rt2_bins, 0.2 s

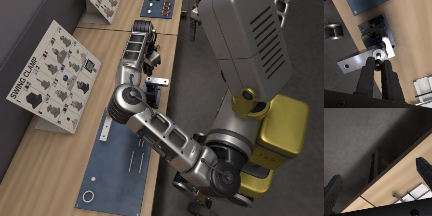R 309 -361 234, 0 0 -100, 25 97 0, 110. L 428 -92 196, 0 0 -100, 95 -31 0, 12. Base. Camera 108 393 898, 24 -44 -87, -90 -44 -2

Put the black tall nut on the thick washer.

0 128 128 128 128 128 128 0 128 126 129 128 128 130 255 128 128 128
